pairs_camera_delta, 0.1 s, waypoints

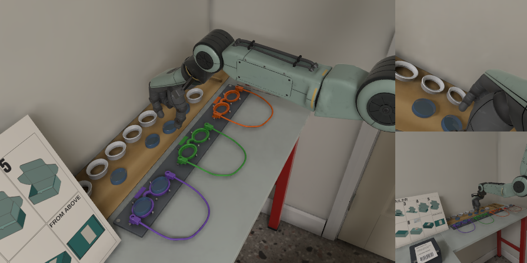R -72 -36 1000, -1 75 67, -75 -45 49, 24, tips 20 26 149, 20 86 150, 8 52 90, -14 48 80. Base. Camera 1428, 0 -75 -66

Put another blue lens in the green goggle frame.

position x=+1 y=+4 z=+4 rotation rx=+0.0 ry=-0.1 rz=+0.0 thumb thumb_x=+0 thumb_y=+0 thumb_z=+0 index index_x=+0 index_y=+0 index_z=+0 middle middle_x=+0 middle_y=+0 middle_z=+0 ring ring_x=+0 ring_y=+0 ring_z=+0 | base forward=+0 left=+0 turn_left=+0.0
